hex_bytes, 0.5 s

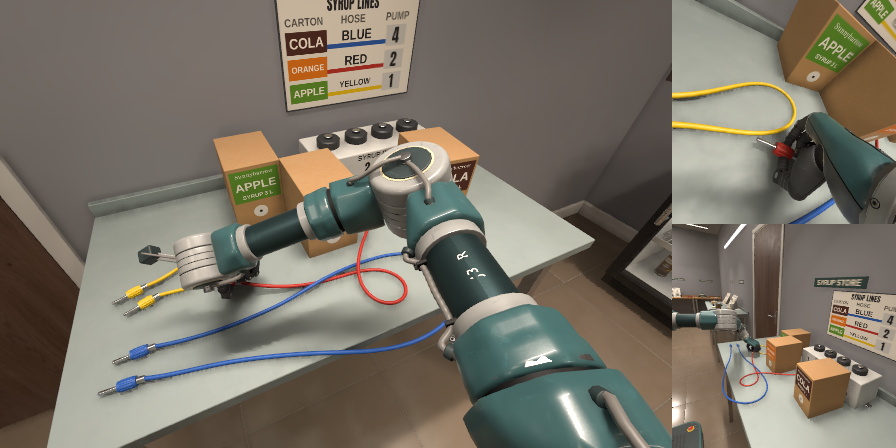R -219 539 421, -9 100 0, 11 1 99, 3, tips 18 34 105, 19 59 107, 7 44 69, -10 40 61, -21 40 55. Base. Head -24 40. Camera 1411, 0 65 76, 100 0 0

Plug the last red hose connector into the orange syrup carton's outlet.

55E7B549D96280CBD7FFF80080080080B7F57F18018017CE80280B7CC7F78077E0800800800800800
